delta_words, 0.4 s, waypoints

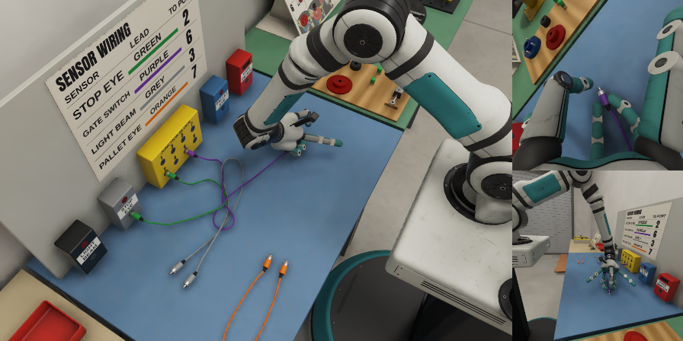R 123 928 784, 55 64 53, -46 76 -45, 35, tips 0 -25 145, 112 -37 130, 15 21 145, -16 21 145, -112 -36 130. Base. Camera 958, -1 82 58, 100 1 0

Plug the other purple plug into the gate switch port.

R down 4 cw 1 close 9t500505501i501500498m497496501r503496501l498500499 B500500500
